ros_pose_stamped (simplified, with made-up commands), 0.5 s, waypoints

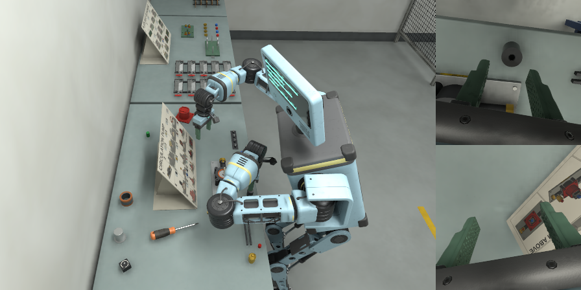R 497 -267 122, 0 0 -100, 51 86 0, 76. L 264 -6 76, 0 -1 -100, -1 100 -1, 46. Base. Camera 402 962 1260, 1 -71 -70, -100 -6 4
right_pose: {position: {x: 0.4966, y: -0.2665, z: 0.1225}, orientation: {x: -0.262, y: -0.965, z: 0.001, w: 0.001}}
right_gripper: {position: 0.0757}
left_pose: {position: {x: 0.2638, y: -0.0065, z: 0.0759}, orientation: {x: 0.003, y: -1.000, z: 0.003, w: 0.002}}
left_gripper: {position: 0.0464}
base: {forward: 0.0000, left: 0.0000, turn_left: 0.000}

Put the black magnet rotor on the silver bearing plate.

right_pose: {position: {x: 0.4968, y: -0.2661, z: 0.1224}, orientation: {x: -0.263, y: -0.965, z: -0.002, w: 0.003}}
left_pose: {position: {x: 0.2585, y: -0.0036, z: 0.0629}, orientation: {x: 0.002, y: -1.000, z: -0.001, w: 0.000}}
base: {forward: 0.0000, left: 0.0003, turn_left: 0.000}
